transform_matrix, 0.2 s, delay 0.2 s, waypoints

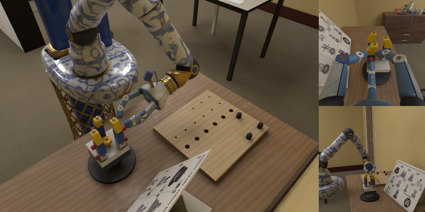R 459 -98 187, -2 -96 -27, -86 15 -48, 25, tips 0 -20 146, 18 10 146, -18 10 146. Base. Camera 873 -322 704, -54 45 -71, 66 75 -2
matrix: -0.502 -0.865 -0.018 0.459 -0.221 0.148 -0.964 -0.098 0.836 -0.480 -0.266 0.187; gripper: 0.025; thumb: 0.000 -0.020 0.146; index: 0.018 0.010 0.146; middle: -0.018 0.010 0.146
base: 0.000 0.000 0.000

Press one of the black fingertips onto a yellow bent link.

matrix: -0.503 -0.864 -0.017 0.459 -0.226 0.151 -0.963 -0.101 0.834 -0.481 -0.271 0.187; thumb: 0.000 -0.021 0.146; middle: -0.017 0.009 0.146
